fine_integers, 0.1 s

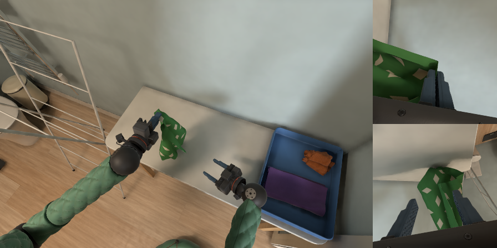R 605 27 114, 26 89 -38, -96 26 -4, 60. L 642 261 340, 97 4 -24, 24 1 97, 2. Base. Camera 368 -44 953, 41 27 -87, 43 -90 -8
60521,2658,11437,-12628,16120,8088,6024,64216,26100,33963,13562,14215,11150,235,0,0,0

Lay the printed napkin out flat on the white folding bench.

60434,5611,9770,-11945,15666,8697,6024,64218,26095,33995,13567,14211,11149,474,-5,0,1
